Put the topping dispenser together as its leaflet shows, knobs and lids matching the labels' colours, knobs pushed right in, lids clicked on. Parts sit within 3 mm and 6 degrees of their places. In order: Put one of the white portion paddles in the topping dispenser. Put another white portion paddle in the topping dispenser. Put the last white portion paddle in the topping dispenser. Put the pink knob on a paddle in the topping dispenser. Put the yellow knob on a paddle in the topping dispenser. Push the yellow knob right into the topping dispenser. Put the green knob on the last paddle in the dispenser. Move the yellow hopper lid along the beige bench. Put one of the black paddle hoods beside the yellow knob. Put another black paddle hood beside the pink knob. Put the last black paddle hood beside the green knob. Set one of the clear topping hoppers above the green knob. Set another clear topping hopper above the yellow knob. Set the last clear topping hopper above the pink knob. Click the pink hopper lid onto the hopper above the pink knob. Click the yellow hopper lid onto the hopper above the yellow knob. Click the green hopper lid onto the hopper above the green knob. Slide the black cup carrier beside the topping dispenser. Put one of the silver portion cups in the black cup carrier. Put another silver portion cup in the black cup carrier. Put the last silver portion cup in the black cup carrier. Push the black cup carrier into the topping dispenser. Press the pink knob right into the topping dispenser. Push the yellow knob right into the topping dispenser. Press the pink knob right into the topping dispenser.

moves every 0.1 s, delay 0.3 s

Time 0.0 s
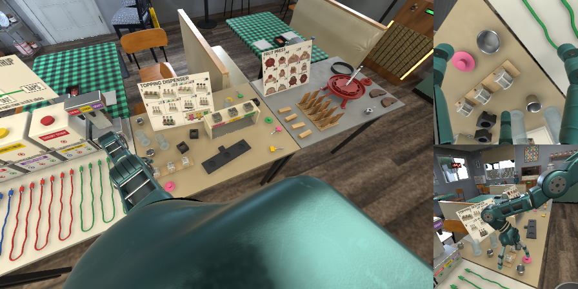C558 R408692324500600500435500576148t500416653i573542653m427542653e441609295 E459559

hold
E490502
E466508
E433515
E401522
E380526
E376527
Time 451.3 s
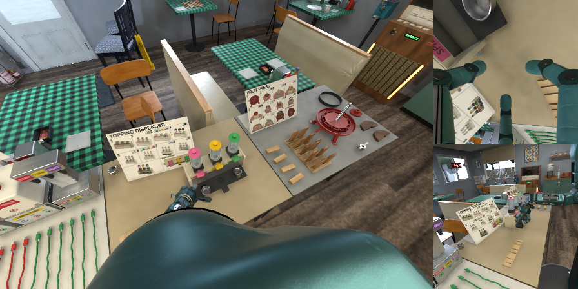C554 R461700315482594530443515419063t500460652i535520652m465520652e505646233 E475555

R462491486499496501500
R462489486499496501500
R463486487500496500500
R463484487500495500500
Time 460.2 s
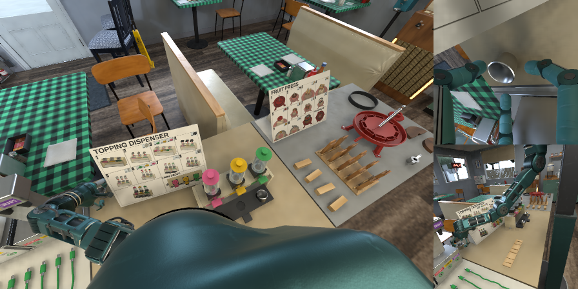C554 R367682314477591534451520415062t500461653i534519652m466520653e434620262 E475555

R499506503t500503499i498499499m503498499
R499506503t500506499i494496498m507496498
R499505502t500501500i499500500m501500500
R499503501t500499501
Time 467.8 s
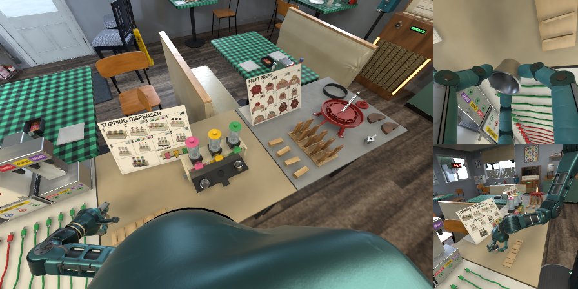C554 R380683289476592532457520412042t500471652i525514652m474515652e451636249 E475555

Ri492496497m510492496
R501499500i492496497m510492496
R508499501i492496497m510492496
R516499503500501500500i492496497m510492496
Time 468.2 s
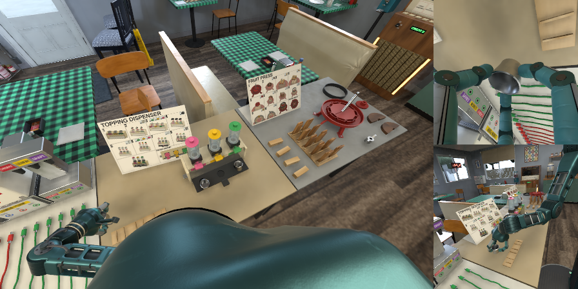C554 R380683289476592532457520412042t500471652i525514652m474515652e451636249 E475555

R528500507499502500500i492496498m510492496
R537501509499502500500i492496498m510492496
R543502509499502500500m510492496
R545501509499503500500i491496497m510492496
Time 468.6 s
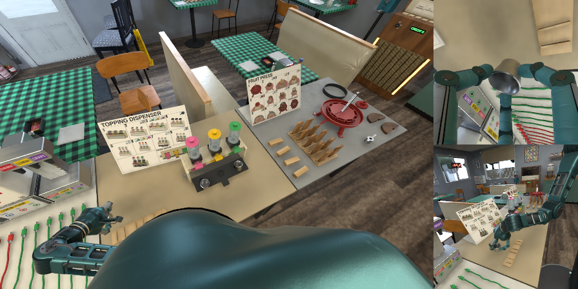C554 R384683290477592532457520412042t500471652i525514652m474515652e454638250 E475555

R544500509499503499500i491496497m510492496
R544499510499503499500i492496497m510492496
R543499511500503499500i492496497m510492496
R543499511500503499500i492496497m510492496
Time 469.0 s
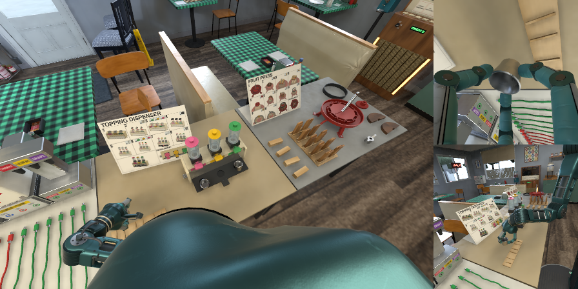C554 R405683294478592531453518414042t500471652i525514652m474515652e473645250 E475555

R543499513500503500500i492496497m510492496
R542499515500504500500i492496497m510492496
R541499515500504499500i492496497m510492496
R542500515501504499500i492496497m510492496
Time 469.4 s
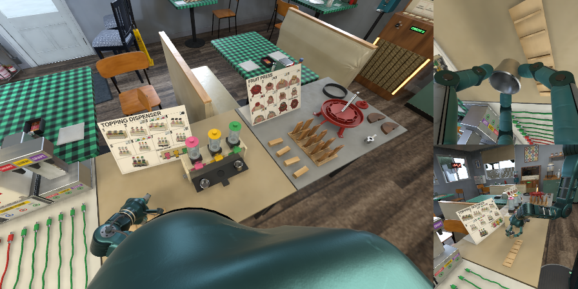C554 R421683298480593531450518415042t500471652i525514652m474515652e484647249 E475555

R543500516501504499500i492496497m510492496
R543500516501503499500i492496497m510492496
R544501516500503499500i492496497m510492496
R544501515500504499500i492496497m510492496
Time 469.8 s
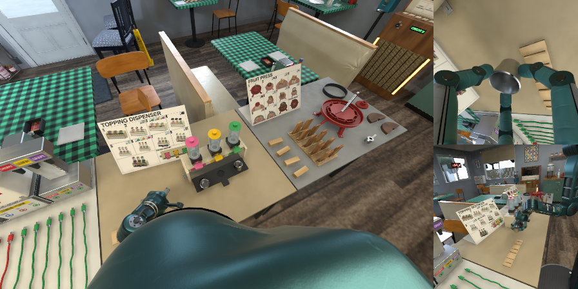C554 R440683305482593532446518418042t500471652i525514652m474515652e497648245 E475555

R543500515501504500500i492496497m510492496
R541500515501504500500i492496497m510492496
R541500516501504500500i492496497m510492496
R542500516501504500500i492496497m510492496
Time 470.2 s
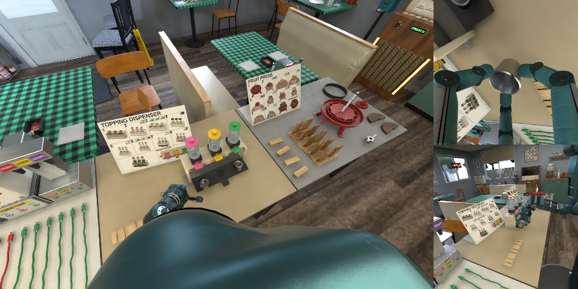C554 R459683312484593533442518421042t500471652i525514652m474515652e505647237 E475555

R543501516500504499500i492496497m510492496
R542501516500504499500i492496497m510492496
R537503516501503500500i492497497m510492496
R532504516501503500500i492497497m510492496
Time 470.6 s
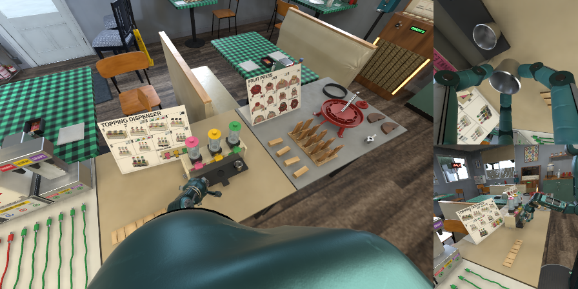C554 R479683320485593534437518425042t500471652i524514652m474515652e502645228 E475555

R528505516i492497497m510492496
R525506515501502500500i492497497m510492495
R523507515i492497497m510492495
R523507515500502500500i492497497m510492496
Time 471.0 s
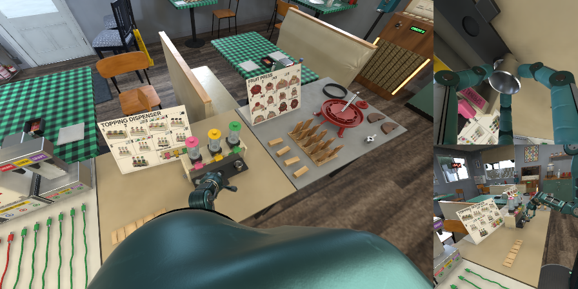C554 R492684326486593535434518427042t500471652i524514652m474515652e497646228 E475555

R522507516500502500500i492497497m509492496
R520507515i492497497m509492496
R515507513501501500500i492497497m509492496
R509509511i492497497m509492496
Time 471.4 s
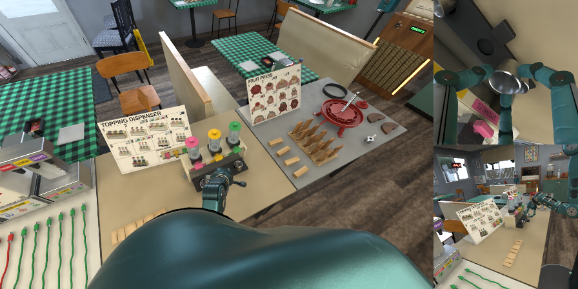C554 R502688333486593535432517429041t500471652i524514652m474515651e494647234 E475555

R504510509i492497497m509492496
R502509509i492497497m509492496
R501509509i492497497m509492496
R500509508i492497497m509492496
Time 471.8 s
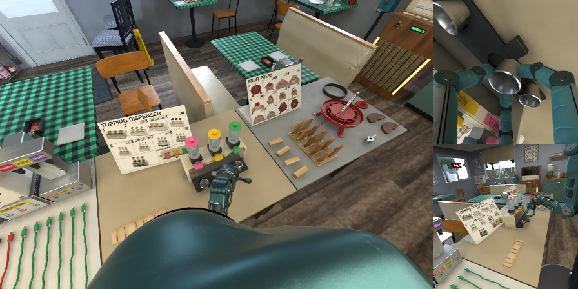C554 R508691338486592536431517429041t500471652i524514652m474515651e493647240 E475555

R500508506i493497497m509492496
R500505504i493497497m509492496
Ri493497497m509492496
R500501500i492497497m509492496
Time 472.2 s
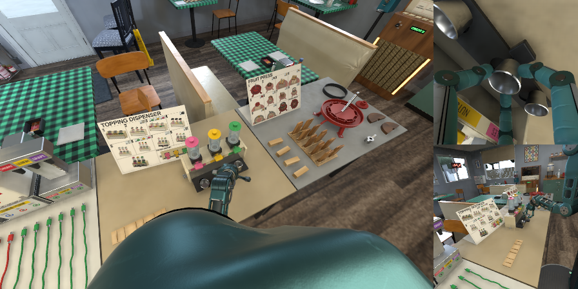C554 R508695342487592536431518429041t500471652i524514652m474515651e494648243 E475555

Rm509491496
Rm509491496
Rm509491496
R500501501m509491496
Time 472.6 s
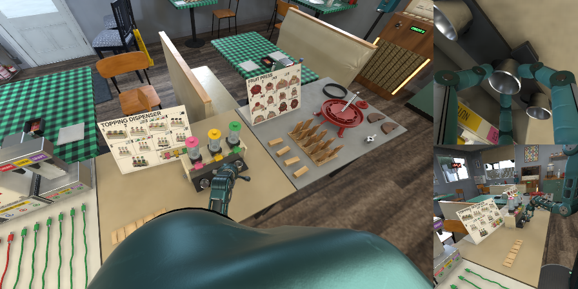C554 R508697342487592536431518429041t500471652i524514651m474515651e494648244 E475555

R499502503m509491496
R498502505m509491496
R498503507m509491496
R498503507m509491496
R498504505m509491496
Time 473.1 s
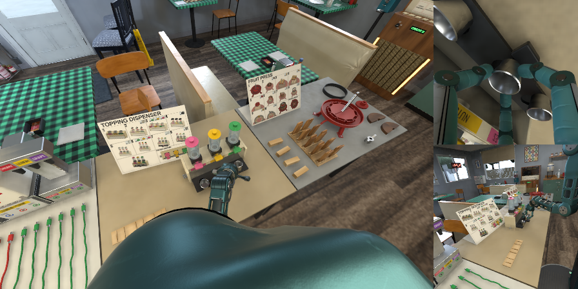C554 R508697343487592536431518429041t500471652i524514651m474515651e494648245 E475555

R499504502m509491496
R500504500i493497498m509491496
R500504499m509491496
R500503499m509491497
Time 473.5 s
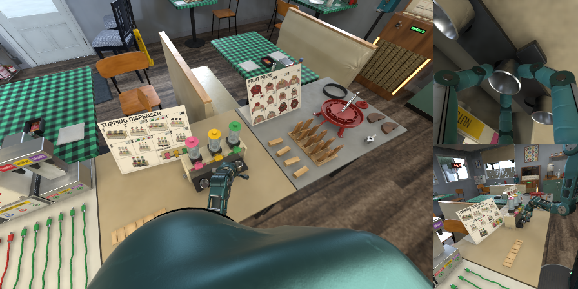C554 R507699345487592536431518429041t500471652i524514651m474515651e494648247 E475555

R500502500m509491496
Rm509491496
Rm509491496
Rm509491496
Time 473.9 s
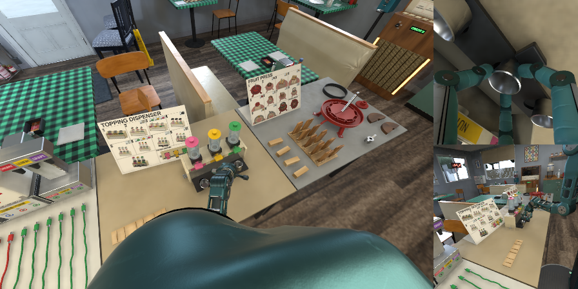C554 R507700345487592536431518429042t500471652i525514652m474515652e494648247 E475555

Rm509491496
Rm509491496
Rm509491496
Rm509491496
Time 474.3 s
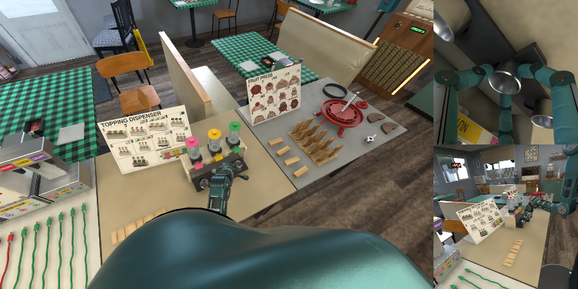C554 R507700346487592536431518429041t500471652i525514652m474515652e494648247 E475555

Rm509491496
Rm509491496
Rm509491496
Rm509491496
Rm509491496
